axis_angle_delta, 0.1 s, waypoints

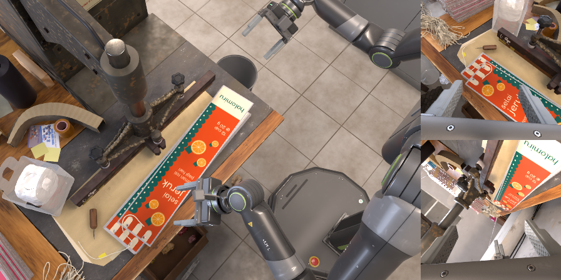R 586 -27 1029, 12 87 -47, -75 -23 -62, 96. L 410 492 1023, 56 47 -68, 65 -76 0, 80. Camera 250 590 1970, 22 -28 -93, -74 -68 3

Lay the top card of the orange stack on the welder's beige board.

right position: -2.2 -0.6 2.0; rotation: 0.15 -0.98 0.09 22.3; gripper: 4.2
left position: 5.1 3.3 5.0; rotation: 0.84 -0.54 0.02 1.5
